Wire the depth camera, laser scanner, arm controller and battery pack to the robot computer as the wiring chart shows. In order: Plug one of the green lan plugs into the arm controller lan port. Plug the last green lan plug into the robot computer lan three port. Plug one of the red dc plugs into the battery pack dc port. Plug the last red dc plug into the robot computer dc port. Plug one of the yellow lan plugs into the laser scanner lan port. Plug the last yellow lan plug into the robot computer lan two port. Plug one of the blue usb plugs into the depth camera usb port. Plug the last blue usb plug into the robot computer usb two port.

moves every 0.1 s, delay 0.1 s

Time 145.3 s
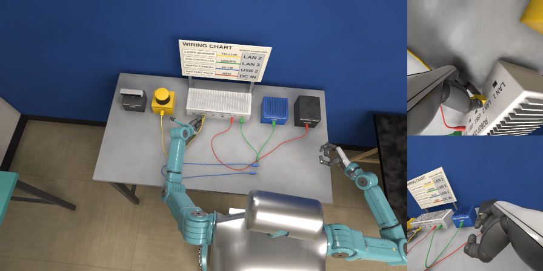C567 R633812363417550523524496597008t518530606i518564608m507543574e684793258 L499847427557510581494402517000t511463624i517441627m506455563e468819319

Lt504481493i503521492
L501499500t499500500i500501500
L500500500500500500500t500501500i500499500
L499501500t500502500i499499500
L496500496t500502499i499499499
L493499490t500502499i499498499
L489498485500502502500t502507499i499494498m500502503
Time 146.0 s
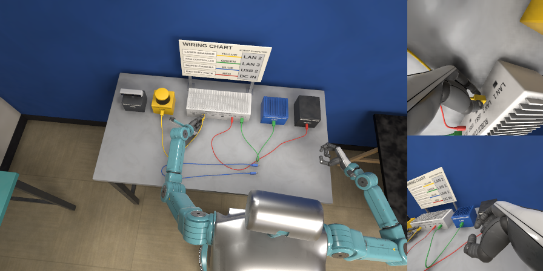C567 R633812363417550523524496597008t518530606i518564608m507543574e684793258 L499847426557510581493402517003t511465625i517438627m506455563e468819319

L488496483500504505500t503507500i499493498m500503505e482498488
L491492486502510514500i499496499m500501507
L496488489505516522500t502502501i499499500m500500504
L501485491508520526500i500502500m500500503
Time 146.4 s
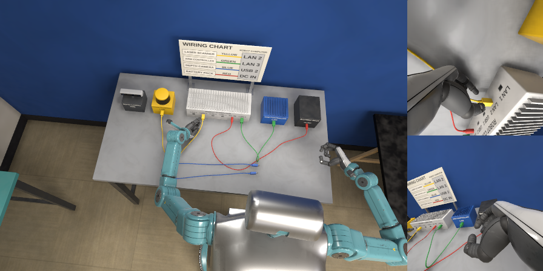C567 R633812363417550523524496597008t518530606i518564608m507543574e684793258 L495845420561515578504401516012t514472624i515432625m506458568e461818314

L507483490509520527500i500502500m500500502
L515482487511520526500m500500502
L522482485513519525500m500500502
L529483482514519524500m500500502
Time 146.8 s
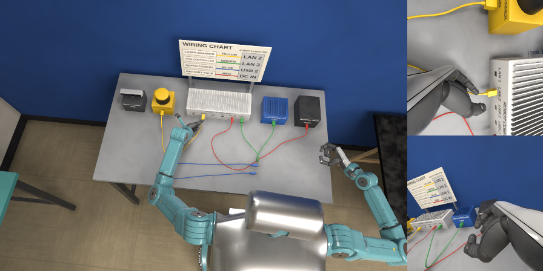C567 R633812363417550523524496597008t518530606i518564608m507543574e684793258 L498839414572532561543410496012t515472625i515433625m506458571e455814315

L536484480515519523500
L543485477517519522500m500499502e500500499
L549487475519519521500e504503500
L552489473520519520500
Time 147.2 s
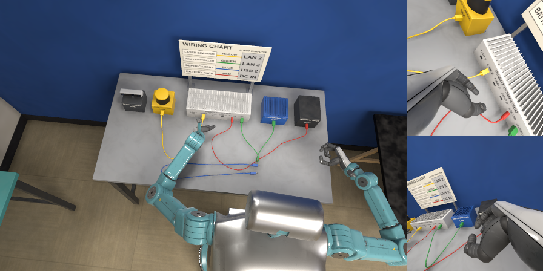C567 R633812363417550523524496597008t518530606i518564608m507543574e684793258 L513832406574545550565433463012t515472625i515434625m506458573e454813314

L554492472521519518500
L554494473523519517500
L551495474524518515500e515512497
L542496478522516512500e510508497
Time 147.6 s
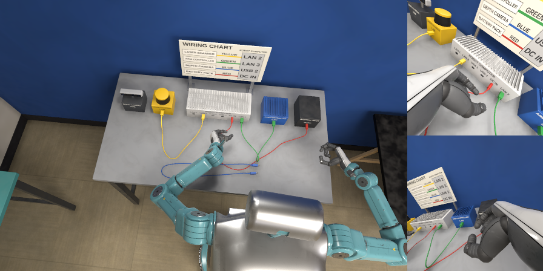C567 R633812363417550523524496597008t518530606i518564608m507543574e684793258 L535829394573551544564469430012t515472625i515434625m506457574e459817314

L531497484519514510500
L521498489513510506500
L513499492508506503500
L506499496
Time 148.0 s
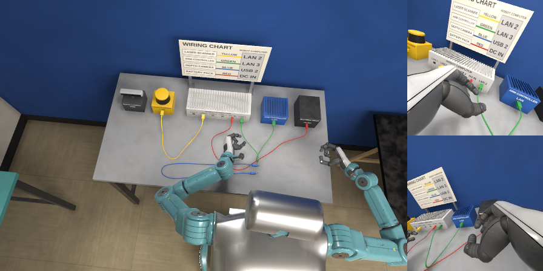C567 R633812363417550523524496597008t518530606i518564608m507543574e684793258 L549827387574551544551499414012t515472625i515434625m506457574e463820312

L502500499
L500500500500500500500
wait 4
L499501501
hold
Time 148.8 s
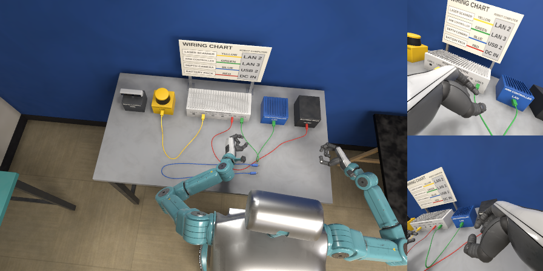C567 R633812363417550523524496597008t518530606i518564608m507543574e684793258 L551827386575550544549503413012t515472625i515434625m506457574e463821312

hold
hold
B499503496
B495511486
B490522473
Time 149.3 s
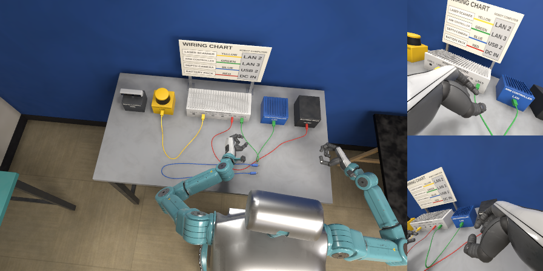C567 R633812363417550523524496597008t518530606i518564608m507543574e684793257 L551828386575550543549502413012t515472625i515434625m506457574e463821312

B486534459
B482544446
B479551437
B478555431
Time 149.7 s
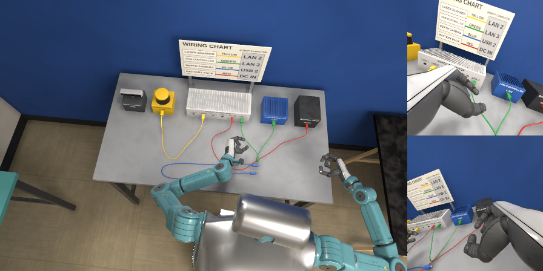C567 R631812349420550533536496593008t518530606i518564608m507543574e669793238 L552827381579550534538503408012t515472625i515434625m506457574e456821318

B477558428
B477558428
B478555431
B481550437
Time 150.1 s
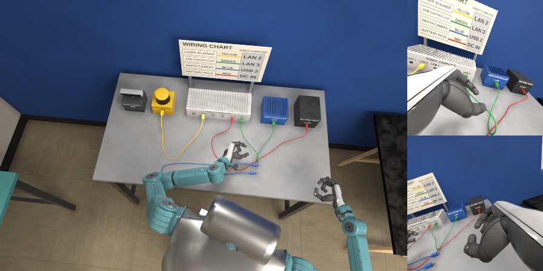C567 R623812323429550549555496584008t518530606i518564608m507543574e636793207 L552827372585550516518503402012t515472625i515434625m506457574e445821331

B483543447
B486533459
B491522472
B496510486
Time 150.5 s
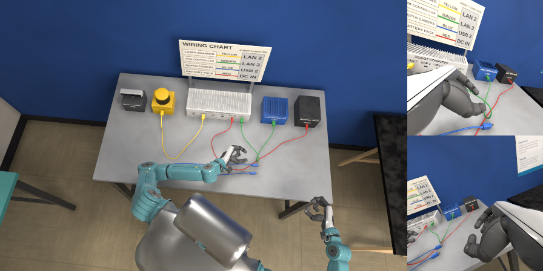C567 R612811306438550560568496573008t518530606i518564608m507543574e607793189 L550827366587550502501502400012t515472625i515434625m506457574e439821343

hold
hold
hold
hold
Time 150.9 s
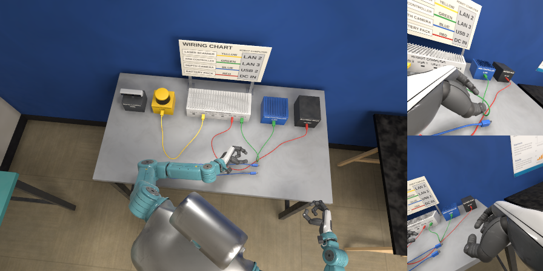C567 R612812303439550562570496572008t518530606i518564608m507543574e603793187 L551827365587550500498502400012t515472625i515434625m506457574e438821345

hold
hold
L501506499
L501513499
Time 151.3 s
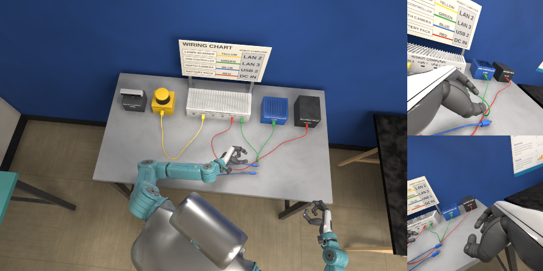C567 R611812303439550562570496572008t518530606i518564608m507543574e603793187 L551827365587550500499502400012t515472625i515434625m506457574e438821345

L502522499
L503527499501500500500
L502529498e499507490
L501526498e499505492
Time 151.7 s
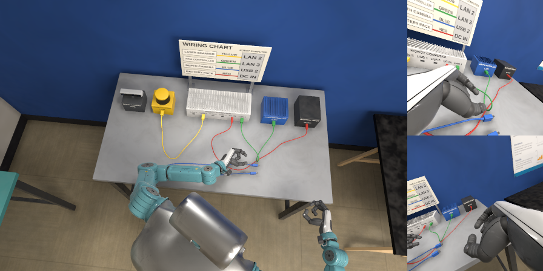C567 R611812303439550562570496572008t518530606i518564608m507543574e603793187 L552836365587550500498503400012t515472625i515434625m506457574e438824341

L501520499
L501514499
L500508500
hold
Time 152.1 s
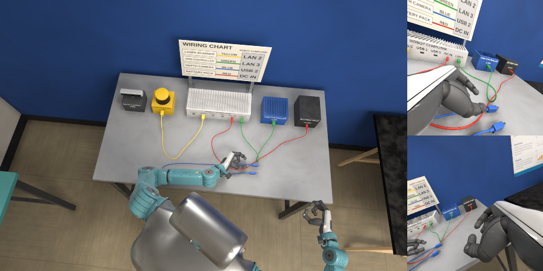C567 R611812303439550562570496572008t518530606i518564608m507543574e602793187 L552844364587550500498503400012t515472625i515434625m506457574e438825338

hold
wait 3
L501499500
hold
hold
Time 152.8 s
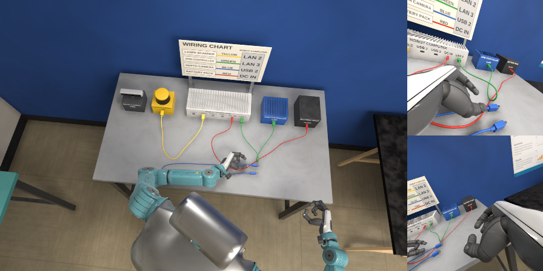C567 R611812303439550562570496572008t518530606i518564608m507543574e602793187 L552845364587550500499503400012t515472625i515434625m506457574e438826338

hold
L507502499
L515504498500501500500
L520506497
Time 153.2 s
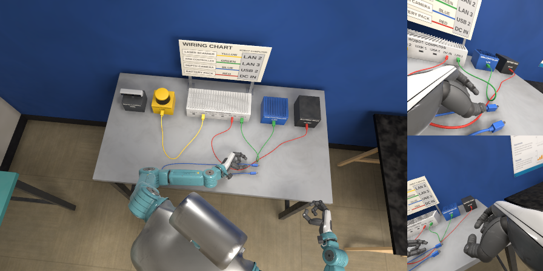C567 R611812303439550562570496572008t518530606i518564608m507543574e602793187 L554845364587550500498503400012t515472625i515434625m506457574e439826338

L521509497
L521510497
L519511497e519503496
L515511498
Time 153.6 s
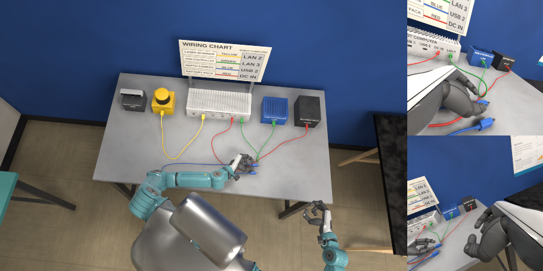C567 R611812303439550562570496572008t518530606i518564608m507543574e603793187 L563849363587550500498503400012t515472625i515434625m506457574e447828336

L511511499
L507509499
L503507500501500500500
L498504501
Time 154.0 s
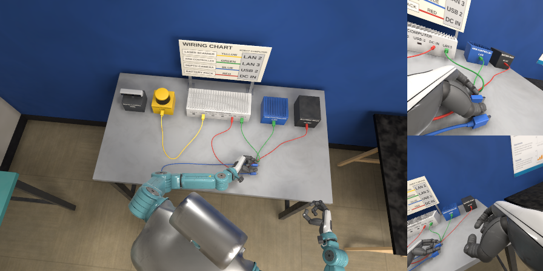C567 R611812303439550562570496572008t518530606i518564608m507543574e603793187 L567853362587550500498503400012t515472625i515434625m506457574e453829334

L494502502
L493500502
L494500502
hold
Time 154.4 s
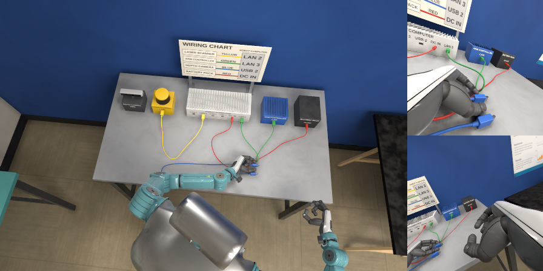C567 R611812303439550562570496572008t518530606i518564608m507543574e603793187 L565854363587550500497504400012t515472625i515434625m506457574e451829334

hold
L499500500
Lt500500499
hold
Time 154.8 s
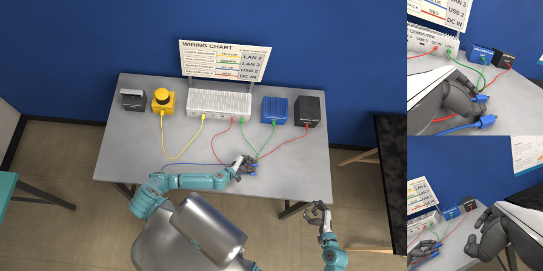C567 R611812303439550562570496572008t518530606i518564608m507543574e602793187 L565854363587550500497504400012t515472625i515434625m506457574e450829334

Lt500495500i500504500
L501501500t500496500
Li500505500
Lt500496500i500505500
Li500505500
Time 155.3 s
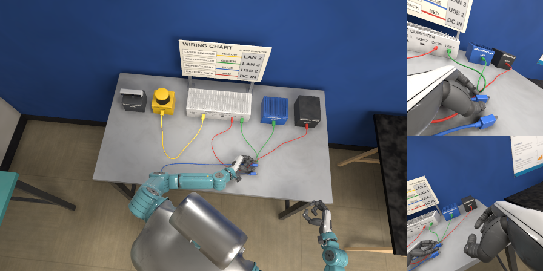C567 R611812303439550562570496572008t518530606i518564608m507543574e602793187 L565854363587550500498504400007t515469624i515436626m506457574e450829334

Lt500496500i501506500
Lt500496500i501507500
Lt500496500i501507499
Lt499499500i500504499
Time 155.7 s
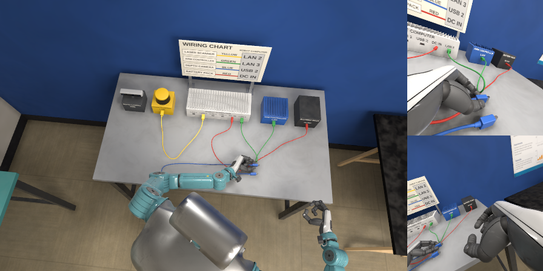C567 R611812303439550562570496572008t518530606i518564608m507543574e602793187 L565854363587550500498504400001t516465624i516441626m506457574e450829334

Lt500493498i501510497m500500499
Lt501488496i502515495m500500497
Lt501485495i503517494
Lm500500497
